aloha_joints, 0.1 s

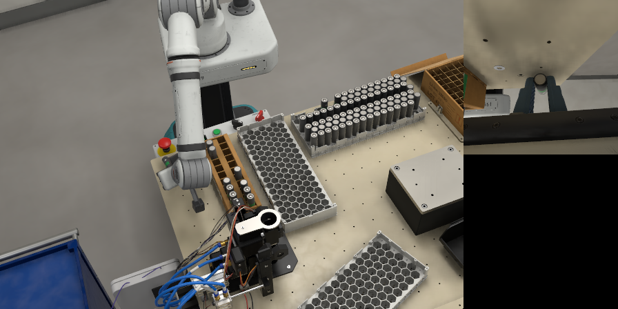R joints 11 53 81 -20 87 -20, 532 -167 19, -67 -22 -71, 31 -95 0, 17. Torso joints 430. Camera 1484 -107 1144, -65 6 -76, 21 97 -9
[0.187, 0.929, 1.420, -0.352, 1.517, -0.351, 0.15, 0.430]

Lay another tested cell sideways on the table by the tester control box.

[0.186, 0.930, 1.422, -0.351, 1.515, -0.350, 0.28, 0.430]
